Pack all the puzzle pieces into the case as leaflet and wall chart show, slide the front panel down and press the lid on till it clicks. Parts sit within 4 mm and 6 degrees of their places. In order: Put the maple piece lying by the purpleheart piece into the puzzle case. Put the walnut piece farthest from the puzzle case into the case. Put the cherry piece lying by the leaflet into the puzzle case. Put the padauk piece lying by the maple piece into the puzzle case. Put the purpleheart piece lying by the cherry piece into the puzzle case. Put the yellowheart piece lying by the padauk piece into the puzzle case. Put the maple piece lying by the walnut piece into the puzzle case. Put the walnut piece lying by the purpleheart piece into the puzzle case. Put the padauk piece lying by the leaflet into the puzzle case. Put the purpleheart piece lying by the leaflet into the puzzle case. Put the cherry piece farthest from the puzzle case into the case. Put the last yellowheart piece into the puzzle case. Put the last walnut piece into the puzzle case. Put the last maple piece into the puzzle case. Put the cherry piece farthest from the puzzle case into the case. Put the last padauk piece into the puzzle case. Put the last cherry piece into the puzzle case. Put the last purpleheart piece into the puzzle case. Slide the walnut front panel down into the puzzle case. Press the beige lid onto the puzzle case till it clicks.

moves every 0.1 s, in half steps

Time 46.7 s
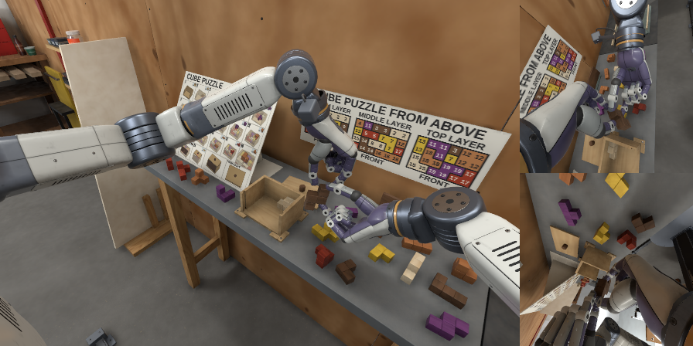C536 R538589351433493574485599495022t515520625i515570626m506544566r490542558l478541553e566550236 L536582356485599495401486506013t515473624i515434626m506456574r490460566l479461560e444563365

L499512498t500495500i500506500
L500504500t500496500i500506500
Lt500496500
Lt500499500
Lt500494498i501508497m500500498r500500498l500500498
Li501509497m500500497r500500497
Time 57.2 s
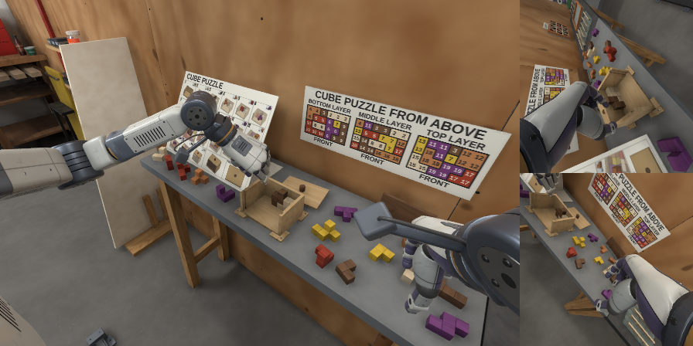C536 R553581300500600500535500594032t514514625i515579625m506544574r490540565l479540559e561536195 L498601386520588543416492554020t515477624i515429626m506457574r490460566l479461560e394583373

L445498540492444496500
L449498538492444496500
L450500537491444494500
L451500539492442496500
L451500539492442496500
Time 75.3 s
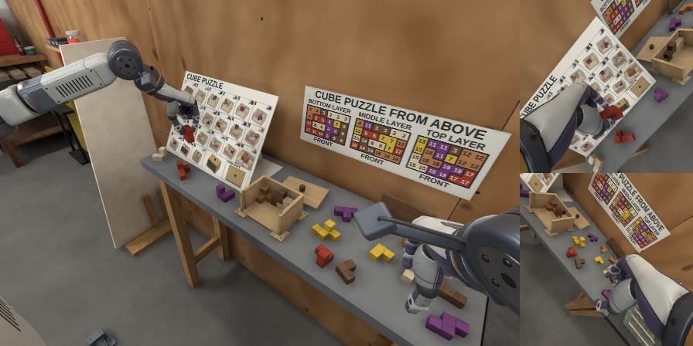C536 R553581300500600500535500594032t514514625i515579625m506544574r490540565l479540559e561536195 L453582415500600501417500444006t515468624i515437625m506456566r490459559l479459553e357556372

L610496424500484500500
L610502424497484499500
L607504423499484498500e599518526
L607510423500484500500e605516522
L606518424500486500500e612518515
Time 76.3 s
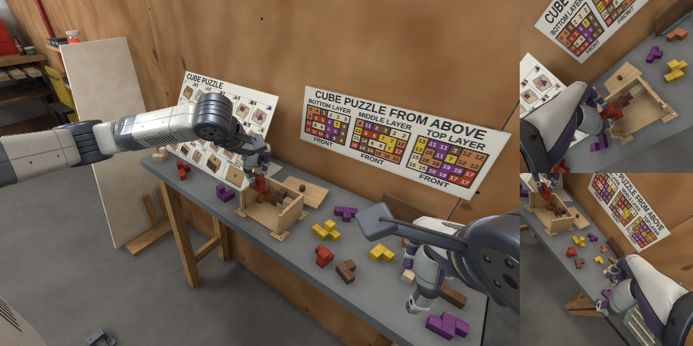C536 R553581300500600500535500594032t514514625i515579625m506544574r490540565l479540559e561536195 L501602381500600500434500425006t515468624i515437625m506456566r490459558l479459553e404571378

L522586482500494500500
L513564491502496499500e506526488
L505548497e500516493
L500524500
hold
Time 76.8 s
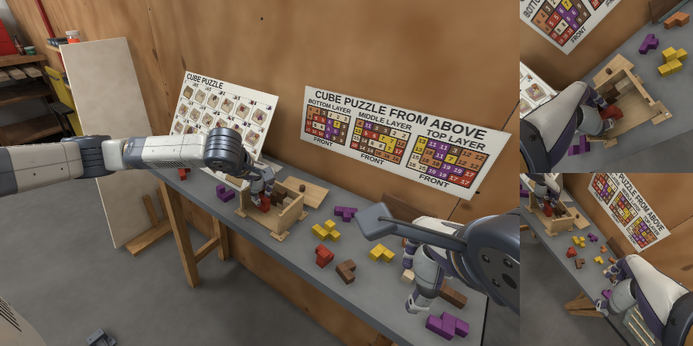C536 R553581300500600500535500594032t514514625i515579625m506544574r490540565l479540559e561536195 L503615380500600500436500423006t515468624i515437625m506456566r490459558l479459553e406578375

L500500500
hold
Lt502493499i501506499r500499500
L502504499500498500500
L502510499499496498500
L501514497499496498500
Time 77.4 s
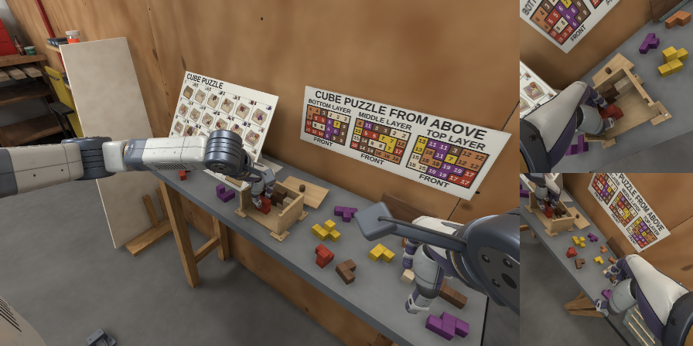C536 R553581300500600500535500594032t514514625i515579625m506544574r490540565l479540559e561536195 L504617379501600500437500422006t516467625i515437626m506456566r490458558l479459553e406579374

L502512499
L502508499
L500504500
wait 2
Lt500494498i501507498
hold
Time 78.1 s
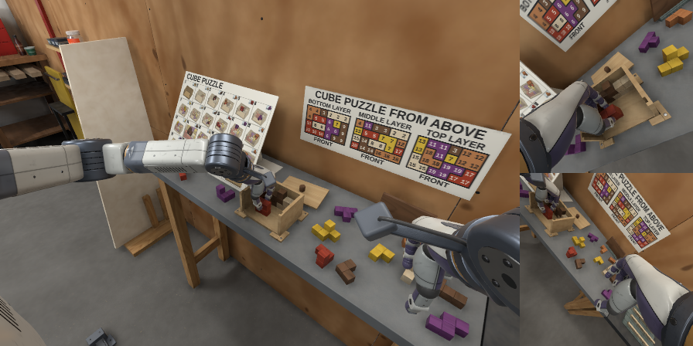C536 R553581300500600500535500594032t514514625i515579625m506544574r490540565l479540559e561536195 L504618379501600500437501422006t516467625i516437626m506456566r490458558l479459553e406580374

L500502500500506500500
L500500500500510500500
hold
Lt500495499i501505499
Lt500498500i500502500
Lt500501500i500499500
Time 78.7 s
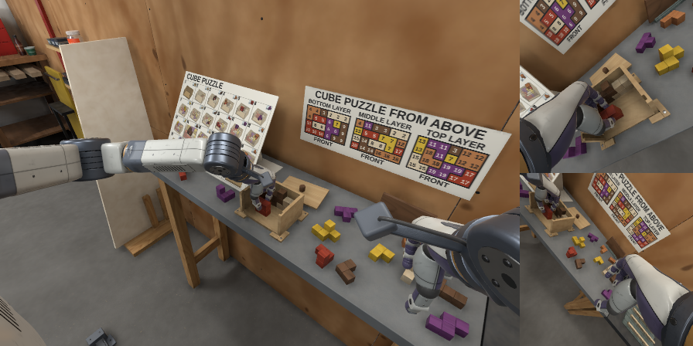C536 R553581300500600500535500594032t514514625i515579625m506544574r490540565l479540559e561536195 L504618379501600500434501425007t516468625i516436626m506456565r490458558l479459553e405579374

L500498500t500503500i500497500
L500496500t500504500i500496500
L500476500
L500456500501502502500t500503500i500499500m500501503r500501502l500500502
L499448496504508502500m500501505r500501505
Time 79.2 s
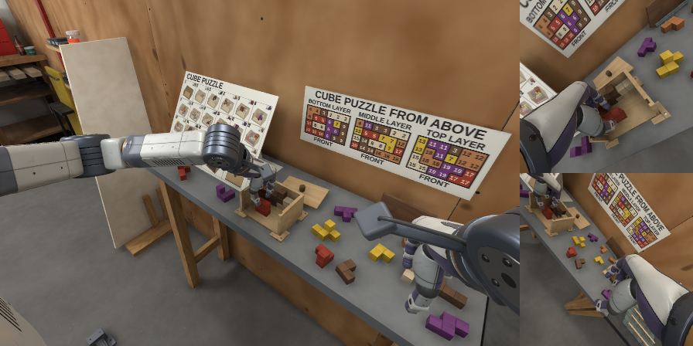C536 R553581300500600500535500594032t514514625i515579625m506544574r490540565l479540559e561536195 L504612379500600501433501426013t516473625i516432626m506457567r490459560l478459554e405578375

L498454490505516504500i499500500m500500504
L497468485509528506500m500499504r500501505l500500502
L496480481513540508500t499500500m500500502r500500502e488476511
L495494479516546509500m500500502r500500502l500500502e485478510
L494502477517550510500m500500502
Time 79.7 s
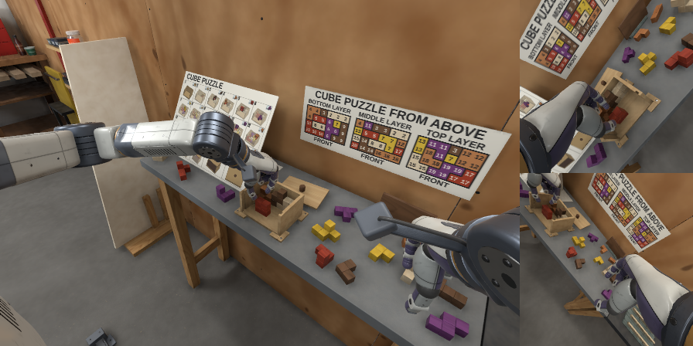C536 R553581300500600500535500594032t514514625i515579625m506544574r490540565l479540559e561536195 L503606375496599512413503450014t515473625i515432626m506457572r490460565l478459557e404572377

L494512480517552510500m500500502l500500501
L497516482517552510500m500500502
L498520490517552510500
L499518491517552510500l501501501
L498520494517552510500
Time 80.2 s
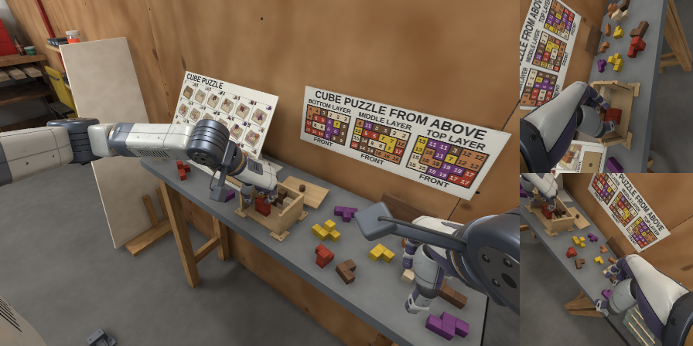C536 R553581300500600500535500594032t514514625i515579625m506544574r490540565l479540559e561536195 L502610372497595530400498496014t515473625i515432626m506457574r490460566l478460558e400570379

L497520495518552509500t500494500i500507500l501501501
L498520497518552509500
L498520497517552510500t500494500i501508500
L498524497517552510500t500494500i501506500e499480506
L499524498517552510500t501496499i501506499e499482506
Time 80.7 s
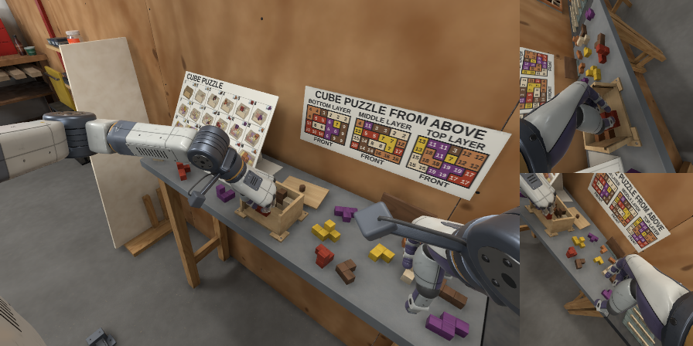C536 R553581300500600500535500594032t514514625i515579625m506544574r490540565l479540559e561536195 L502615372506589545410485541001t515465625i516442626m506457574r490460566l479461559e398566380

L498524501517550510500t501492498i501509498m500500497r500500497l500500498
L497526499516546509500t500499500i500500499m499500500r500500501l500500501
L499524498512534506500i500498500m500500501r500500501
L499524498508522504500
L500514500504512502500
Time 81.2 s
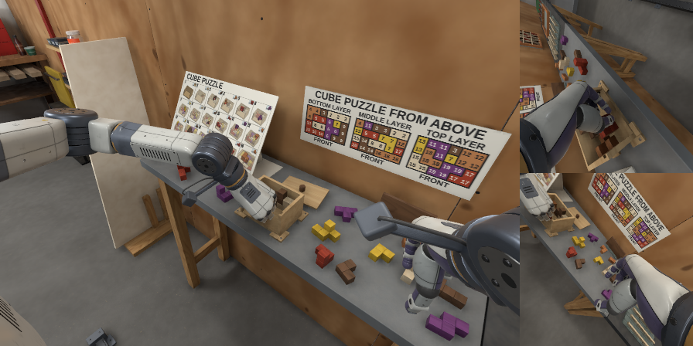C536 R553581300500600500535500594032t514514625i515579625m506544574r490540565l479540559e561536195 L502621372516584551428475564000t515463625i516444625m506457574r490460566l479461560e399565380

hold
L500500500
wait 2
L502500499
L504500499
L507500503
L507500507
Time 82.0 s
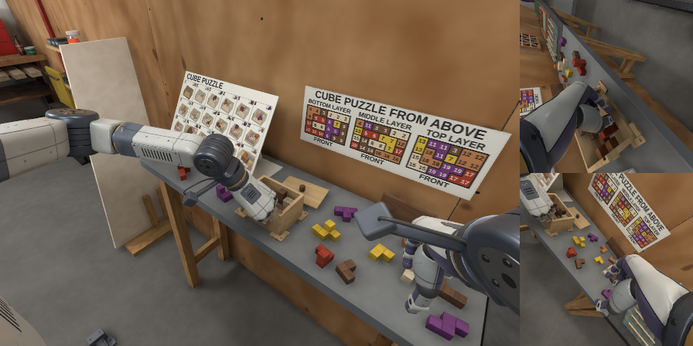C536 R553581300500600500535500594032t514514625i515579625m506544574r490540565l479540559e561536195 L502622372516584551429474565000t515463625i516444625m506457574r490460566l479461560e400565380

L504500509
L504500509
L504500509
L505500511
L505500511
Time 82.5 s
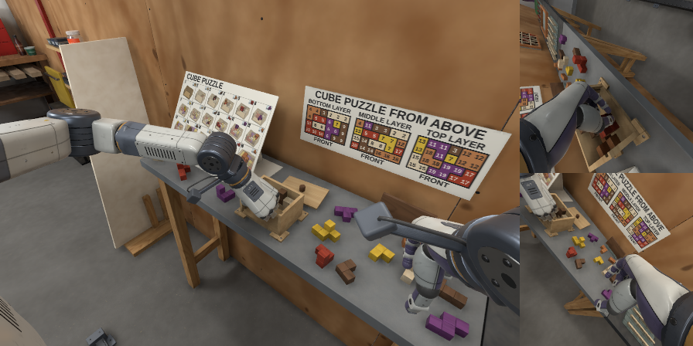C536 R553581300500600500535500594032t514514625i515579625m506544574r490540565l479540559e561536195 L504622374516584551429474565000t515463625i516444625m506457574r490460566l479461560e401565380

L504500509
L504500509
L504500509
L504500509
L505500511
